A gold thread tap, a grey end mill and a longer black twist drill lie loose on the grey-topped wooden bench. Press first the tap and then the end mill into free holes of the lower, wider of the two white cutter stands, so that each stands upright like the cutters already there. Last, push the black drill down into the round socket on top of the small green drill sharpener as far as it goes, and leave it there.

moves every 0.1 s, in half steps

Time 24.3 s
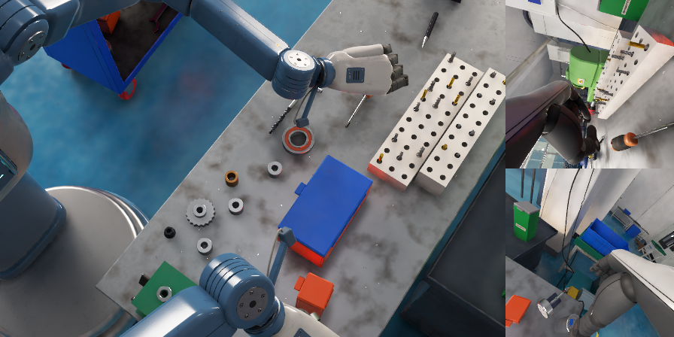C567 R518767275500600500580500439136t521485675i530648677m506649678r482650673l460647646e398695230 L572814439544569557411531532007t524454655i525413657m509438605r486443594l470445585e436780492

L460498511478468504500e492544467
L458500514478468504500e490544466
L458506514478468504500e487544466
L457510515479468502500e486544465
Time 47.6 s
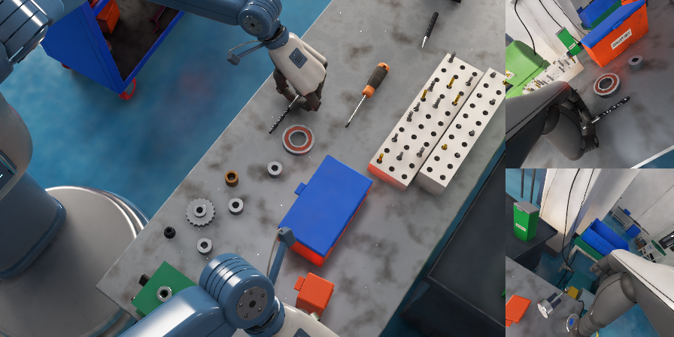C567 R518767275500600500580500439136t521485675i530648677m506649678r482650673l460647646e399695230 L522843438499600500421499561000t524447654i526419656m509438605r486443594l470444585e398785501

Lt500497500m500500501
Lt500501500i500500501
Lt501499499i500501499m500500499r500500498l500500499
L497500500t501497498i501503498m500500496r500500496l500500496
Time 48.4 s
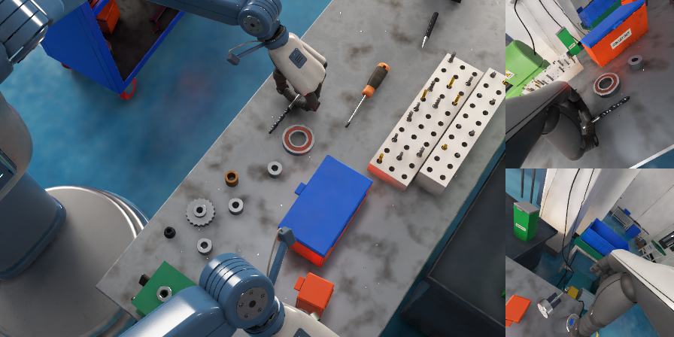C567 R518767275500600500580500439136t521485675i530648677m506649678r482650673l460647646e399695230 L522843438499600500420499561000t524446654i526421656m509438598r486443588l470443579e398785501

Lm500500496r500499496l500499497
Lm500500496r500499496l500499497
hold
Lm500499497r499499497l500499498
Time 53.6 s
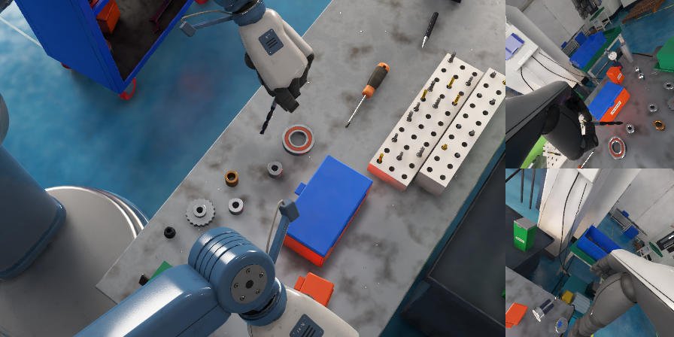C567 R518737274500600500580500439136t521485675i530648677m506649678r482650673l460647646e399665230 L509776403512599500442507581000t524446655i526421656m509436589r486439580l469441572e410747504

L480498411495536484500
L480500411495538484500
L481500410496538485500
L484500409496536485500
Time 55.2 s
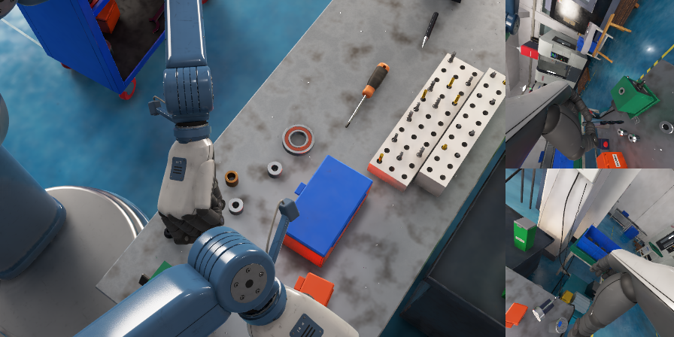C567 R518737274500600500580500439136t521485675i530648677m506649678r482650673l460647646e399665230 L471777332539585465549512586000t524446655i526421656m509436589r486439580l469440572e450747485

L409496424498538486500e525558424
L409496424498538486500e524560419
L410496427497536488500
L420496437497532490500
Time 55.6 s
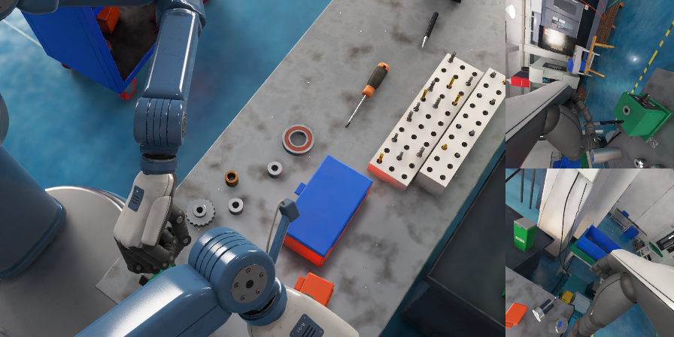C567 R518737274500600500580500439136t521485675i530648677m506649678r482650673l460647646e399665230 L454777316538581455570506571000t524446655i526421656m509436589r486439580l469440572e454759469

L436498449499526492500
L461506469498518496500
L481512486
L491512496499504502500
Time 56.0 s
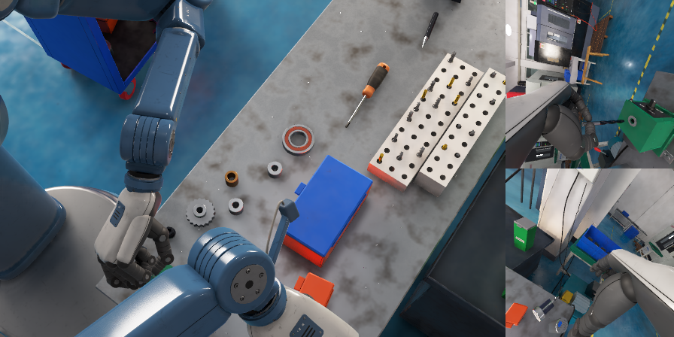C567 R518737274500600500580500439136t521485675i530648677m506649678r482650673l460647646e399665230 L447779311536579451577504564000t524446655i526421656m509436589r486439580l469440572e456764460

L494506498
L494502498
hold
hold
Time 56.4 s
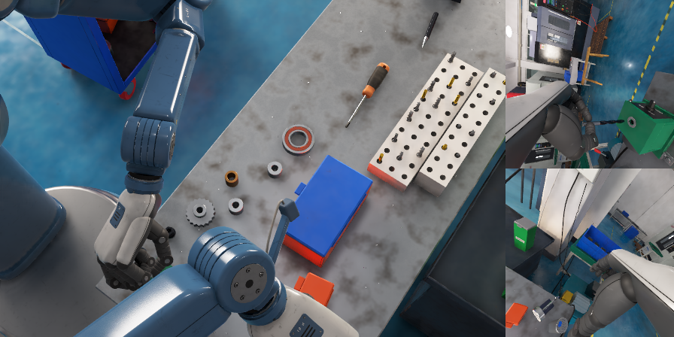C567 R518737274500600500580500439136t521485675i530648677m506649678r482650673l460647646e399665230 L446780310536579450578505563000t524446655i526421656m509436589r486439580l469440572e455764460

hold
hold
L497506498504500498500
L497512498507500497500
L497512498507500497500
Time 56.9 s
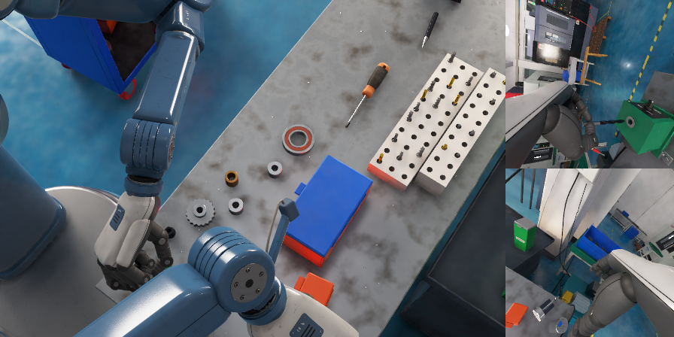C567 R518737275500600500580500439136t521485675i530648677m506649678r482650673l460647646e399665230 L446781310536580452578503563000t524446655i526421656m509436589r486439580l469440572e456765459

L497508498507500497500
L497506498
L496506499
L497504500
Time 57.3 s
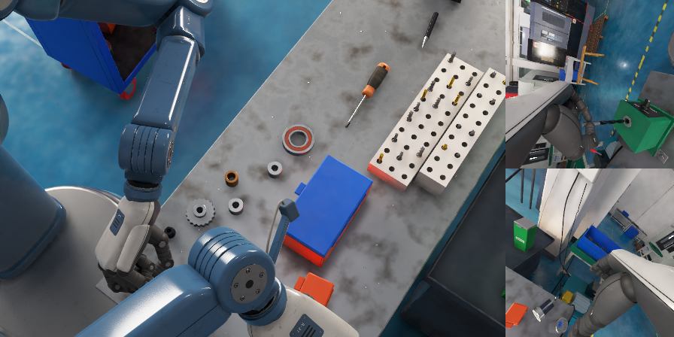C567 R518737274500600500580500439136t521485675i530648677m506649678r482650673l460647646e399665230 L446783310537581454578500563000t524446655i526421656m509436589r486439580l469440572e456766457

hold
hold
hold
hold
L497502500
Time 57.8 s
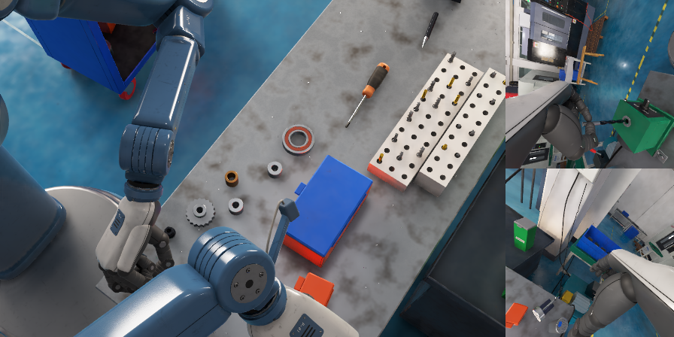C567 R518737274500600500580500439136t521485675i530648677m506649678r482650673l460647646e399665230 L446784310537581454578500563000t524446655i526421656m509436589r486439580l469440572e456766457

L497504500
L497504500
L497504500e495506496
L498506499
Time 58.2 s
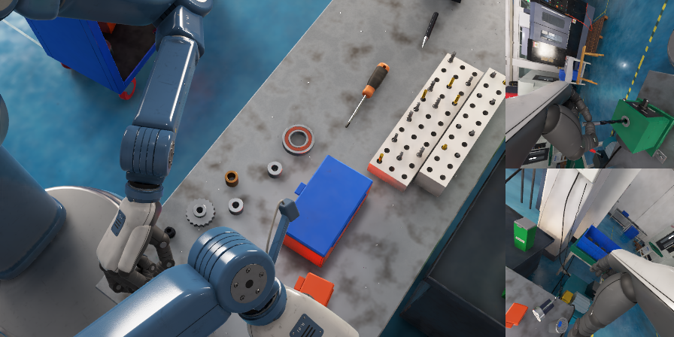C567 R518737274500600500580500439136t521485675i530648677m506649678r482650673l460647646e399665230 L447785310537581454578500563000t524446655i526421656m509436589r486439580l469440572e455766458

L498508499
L497508500
L496508499
L496508499
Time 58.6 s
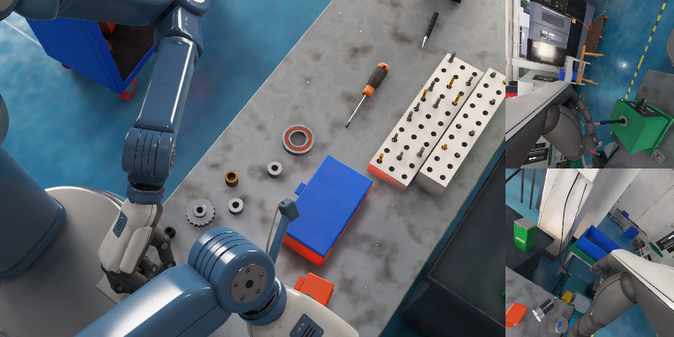C567 R518737274500600500580500439136t521485675i530648677m506649678r482650673l460647646e399665230 L447787310537581455578500563000t524446655i526421656m509436589r486439580l469440572e454767458

L496508499
L497508500
L497508500
L497510500
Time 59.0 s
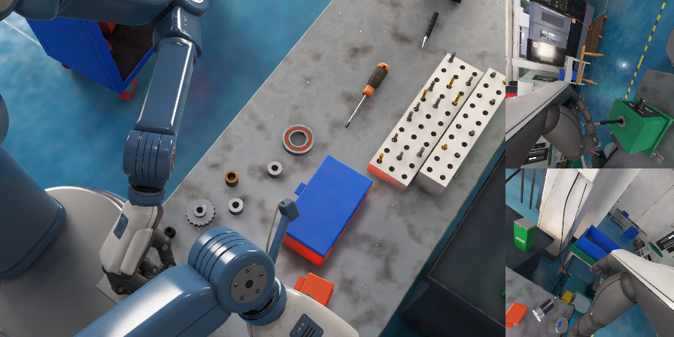C567 R518737274500600500580500439136t521485675i530648677m506649678r482650673l460647646e399665230 L447789310537581454578500563000t524446655i526421656m509436589r486439580l469440572e453767459

L497510500
L497510500
L498508499
L498508499
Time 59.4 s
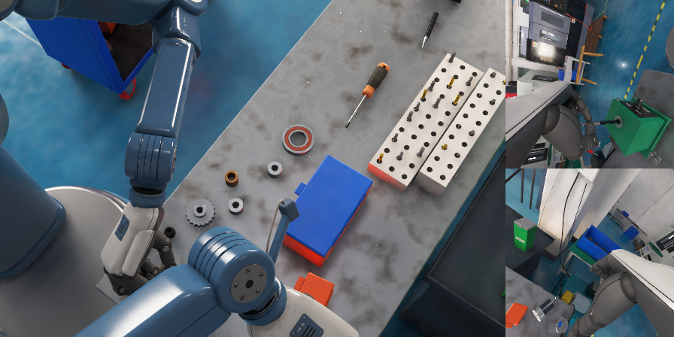C567 R518737275500600500580500439136t521485675i530648677m506649678r482650673l460647646e399665230 L447792310537581455578500563000t524446655i526421656m509436589r486439580l469440572e452767459

L497508500
L497510500
L497510500
L496510499
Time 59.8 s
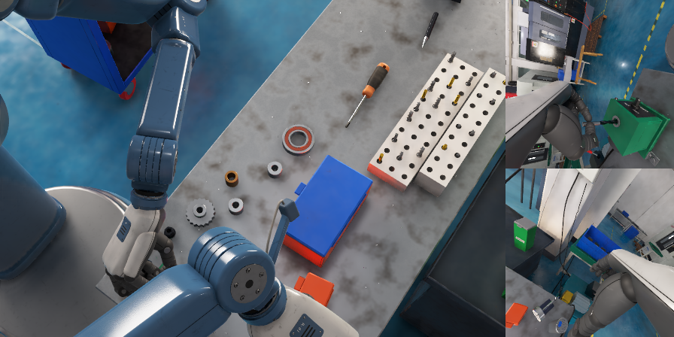C567 R518737274500600500580500439136t521485675i530648677m506649678r482650673l460647646e399665230 L447794310537581454578500563000t524446655i526421656m509436589r486439580l469440572e452767460

L496510499
L496510499
L497510500
L496510502
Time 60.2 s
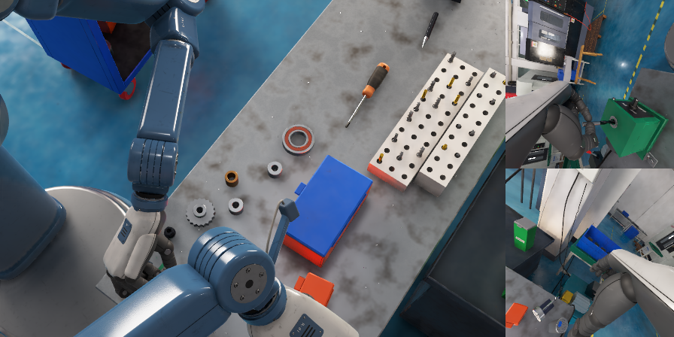C567 R518737274500600500580500439136t521485675i530648677m506649678r482650673l460647646e399665230 L447797310537581454578500563000t524446655i526421656m509436589r486439580l469440572e451768461

L496510502
L496508499
L497508498
L498506499
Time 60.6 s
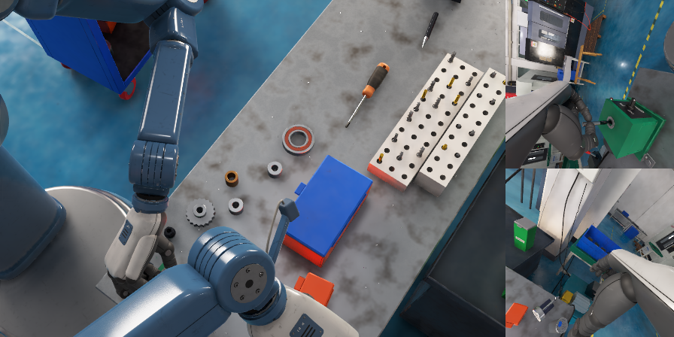C567 R518737275500600500580500439136t521485675i530648677m506649678r482650673l460647646e399665230 L447799310537581455578500563000t524446655i526421656m509436589r486439580l469440572e450768461

L497504500
L497504500
L497498500
hold
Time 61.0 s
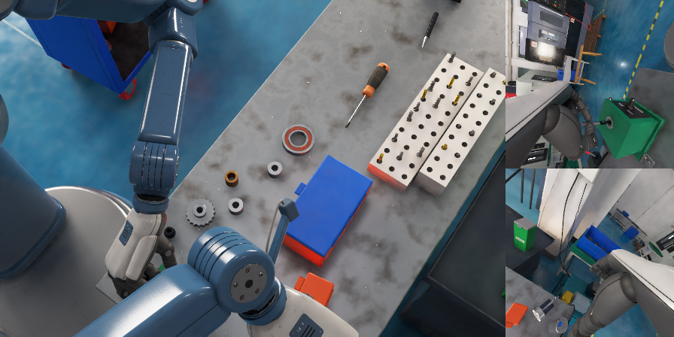C567 R518737275500600500580500439136t521485675i530648677m506649678r482650673l460647646e399665230 L446800310537581454578500563000t524446655i526421656m509436589r486439580l469440572e450768461

hold
hold
hold
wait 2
Lt501497499i501504499
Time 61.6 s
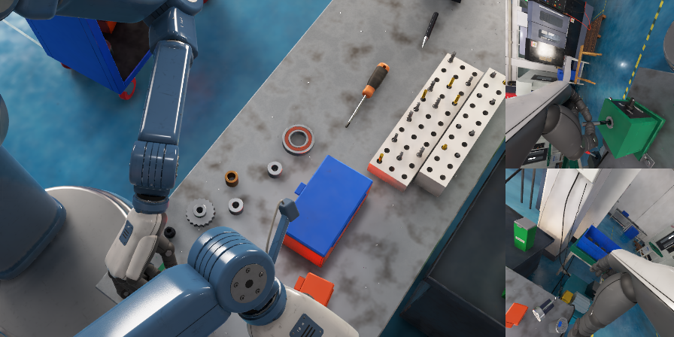C567 R518737275500600500580500439136t521485675i530648677m506649678r482650673l460647646e399665230 L447800310537581454578500563000t524446655i526421656m509436589r486439580l469440572e450768461

Lt500501500i500499500
hold
hold
Lt500502500i500499500
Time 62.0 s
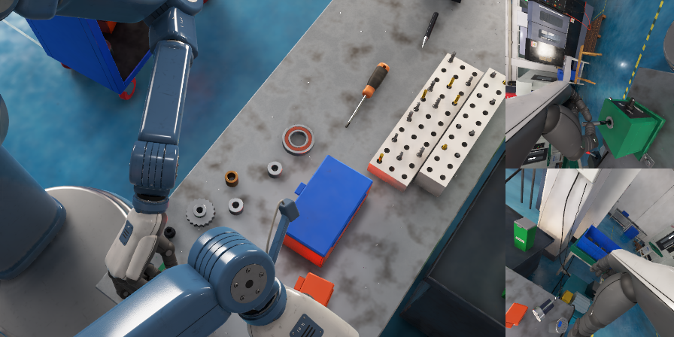C567 R518737274500600500580500439136t521485675i530648677m506649678r482650673l460647646e399665230 L447800310537581454578500563000t524447655i526420656m509436589r486439580l469440572e450768461

Lt500503500i499497500m500501504r500501502l500501502
Lt500507500i499493500m500502509r500502506l500500504
Lt501508500i499491500m500503511r500502505l500502505
Lm500500506r500502509l501503508
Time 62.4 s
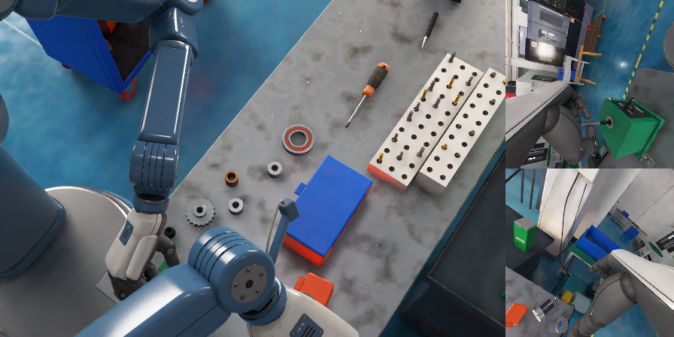C567 R518737274500600500580500439136t521485675i530648677m506649678r482650673l460647646e399665230 L447800310537581454578500563007t524454655i525412656m509439599r486441585l468442577e450768461

Lm500498505
Lm500500503r500501507l501500504
Lm500500503r500500503l501500502
Lm500500502r500500503l501500502
Lm500500503
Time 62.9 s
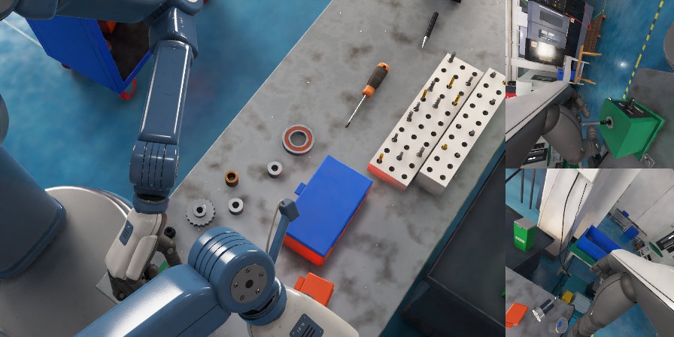C567 R518737274500600500580500439136t521485675i530648677m506649678r482650673l460647646e399665230 L447800310537581454578500563011t525456655i525410656m509437604r486443594l470444584e450768461

Ll500501502
hold
Lt500501500
L497486500t499504500i499496500l501500500
L497466500t499508500i499493500
L509442501t499511502i499490500
